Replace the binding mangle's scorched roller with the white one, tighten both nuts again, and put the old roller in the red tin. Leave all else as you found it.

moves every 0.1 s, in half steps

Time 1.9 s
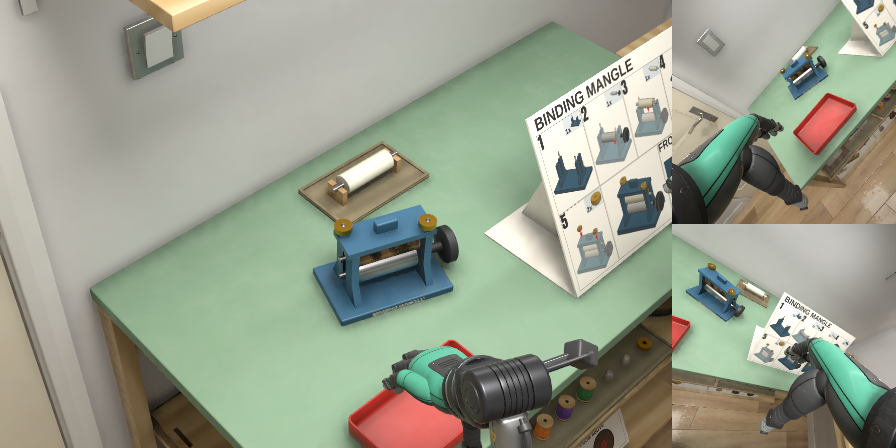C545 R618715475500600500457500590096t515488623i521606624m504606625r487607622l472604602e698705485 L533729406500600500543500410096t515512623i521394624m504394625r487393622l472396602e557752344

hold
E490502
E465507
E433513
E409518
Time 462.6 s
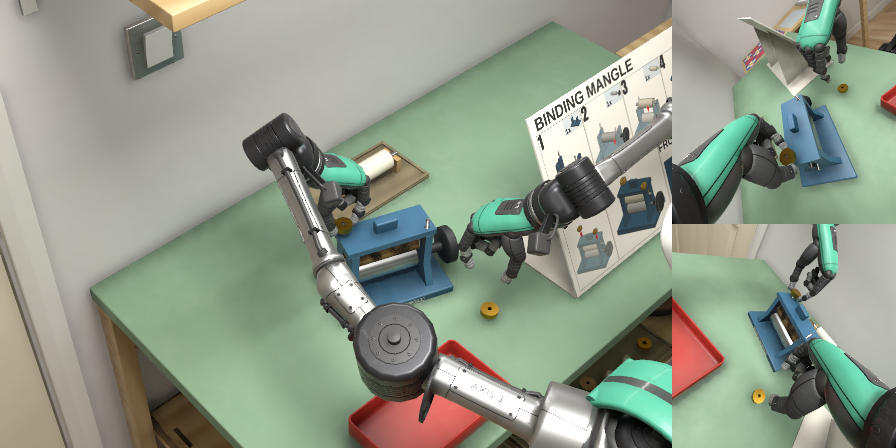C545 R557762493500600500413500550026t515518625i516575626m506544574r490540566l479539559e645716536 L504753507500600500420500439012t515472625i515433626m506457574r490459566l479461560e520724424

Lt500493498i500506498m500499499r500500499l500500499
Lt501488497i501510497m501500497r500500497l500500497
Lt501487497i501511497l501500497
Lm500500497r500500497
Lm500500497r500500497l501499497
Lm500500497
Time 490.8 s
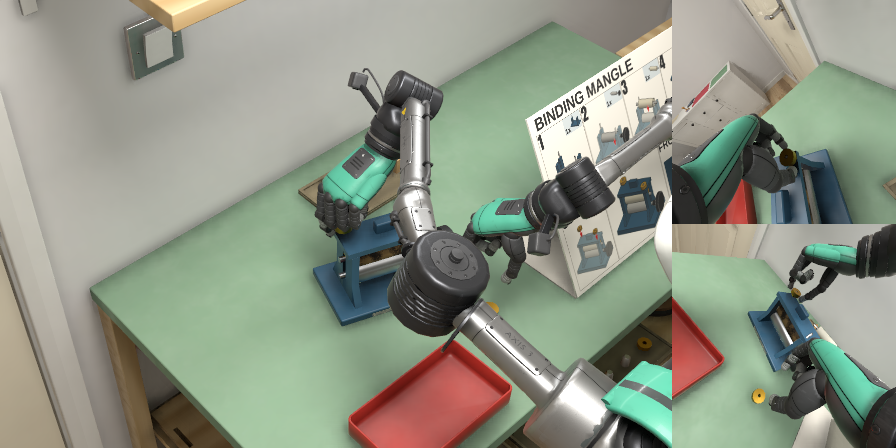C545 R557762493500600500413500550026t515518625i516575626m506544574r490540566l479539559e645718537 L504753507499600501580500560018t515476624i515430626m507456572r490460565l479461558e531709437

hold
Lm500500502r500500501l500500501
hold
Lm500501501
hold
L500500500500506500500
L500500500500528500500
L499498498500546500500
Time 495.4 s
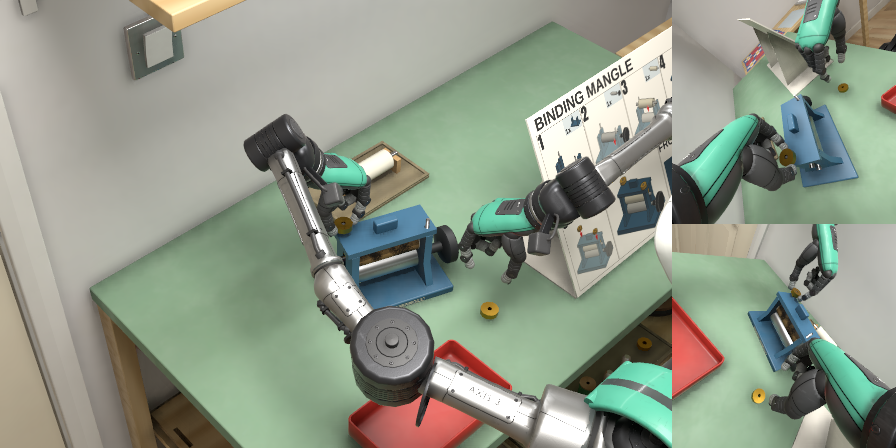C545 R557762493500600500413500550026t515518625i516575626m506544574r490540566l479539559e645718537 L504753507499600501420500440013t515472624i515433626m507457574r490460566l478461559e518724423

Lt501495499i501507498m500500499r500500498l501500499
Lt501491497i502511497m500500497r500500497l501500497
Lt501490498i502511497
Li501511497m500500497r500500497l501500497
Lm500500497r500500497
Lm500500497l500500498
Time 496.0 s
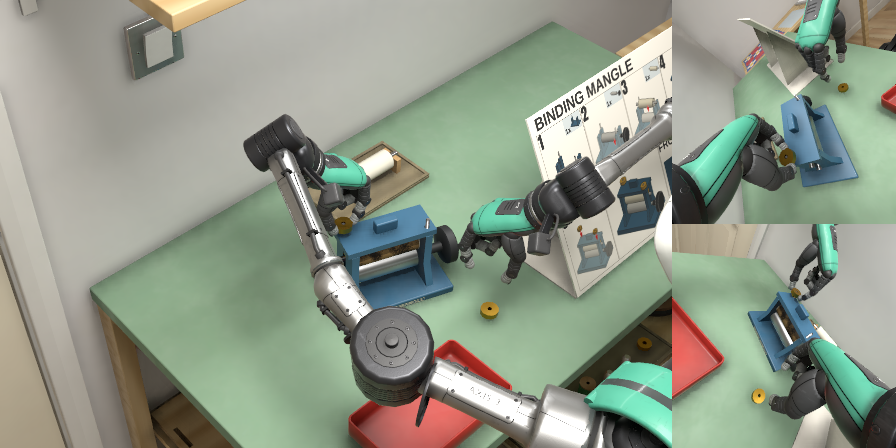C545 R557762493500600500413500550026t515518625i516575626m506544574r490540566l479539559e645718537 L504753507499600501420500440011t515471624i515435625m507456570r490460562l480461556e518724423

Lm500500497r500500497l500500498
hold
Lm500500497r500499497l500499498
hold
Lm500500497r500499498l500499498
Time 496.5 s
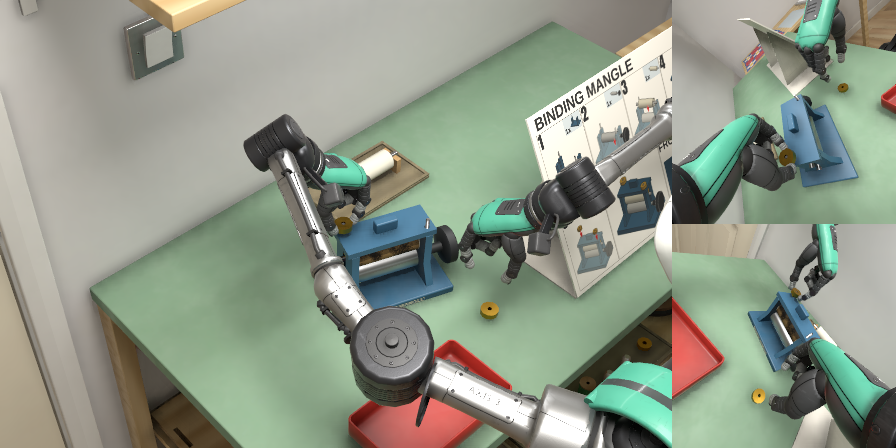C545 R557762493500600500413500550026t515518625i516575626m506544574r490540566l479539559e645718537 L504753507499600501420500440011t515471624i515435625m507456565r490459558l479460552e518724423

hold
hold
Lm500499499r499499499l500499499
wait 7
L500498500500496500500
L500498500500486500500
L500500500500474500500
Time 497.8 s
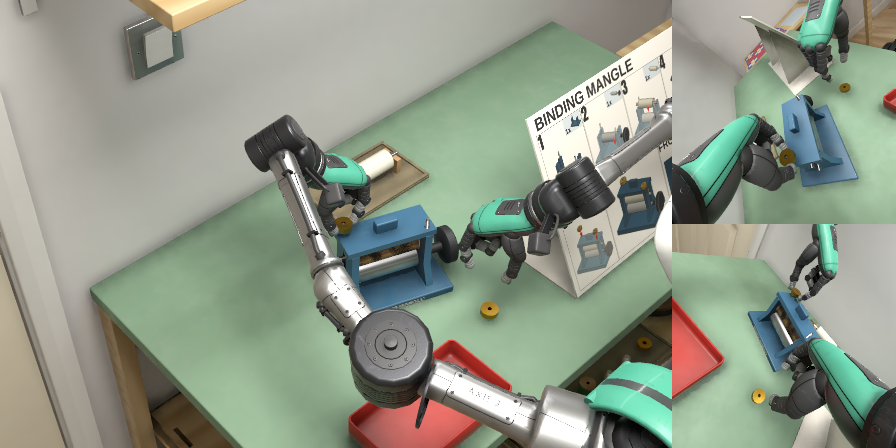C545 R557762493500600500413500550026t515518625i516575626m506544574r490540566l479539559e645718537 L504753507499600501423500436012t515472624i515435625m507455563r490458556l478458551e518724421

L499500498500468500500
L499498498500468500500
L500498500502468499500
L498500501502468499500
L497500499500466500500t506489497r500499499
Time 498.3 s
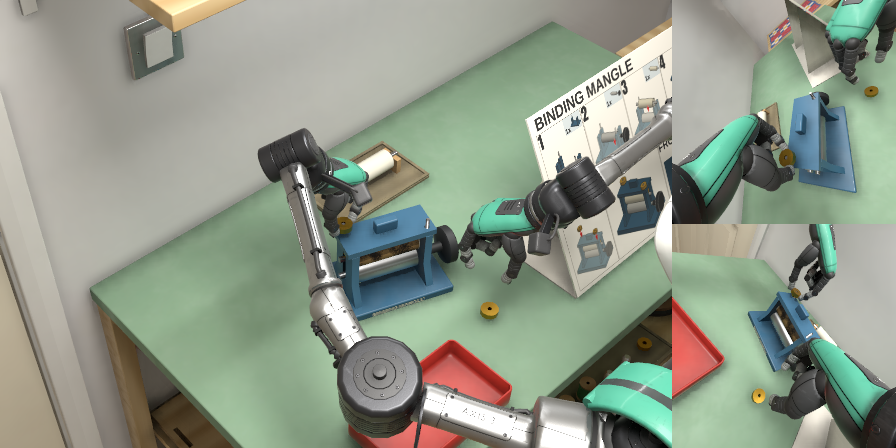C545 R557762493500600500413500550026t515518625i516575626m506544574r490540566l479539559e645718537 L505753507499600501444500417012t511472624i516435625m507455563r490458556l478458551e514726412

L499500498500466500500
L500500500500508500500
hold
Lt507490498
L503498498500502500500
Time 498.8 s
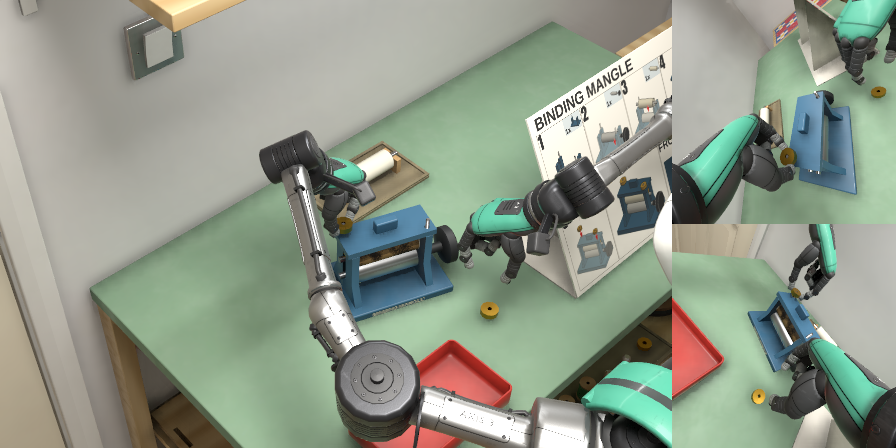C545 R557762493500600500413500550026t515518625i516575626m506544574r490540566l479539559e645718537 L504753507499600501446500416012t513472624i515435625m507455563r490457556l478458551e514726412

hold
L502498499500500500500t504493499i501507499
Lt501498500i500502500
Lt500501500i500499500
Lt500502500i500499500
Lt500502500i500498500
Lt500502500
hold
Lt501501500i500499500m500501502r500501502l500501501
Lm500501506r500501504l500501504
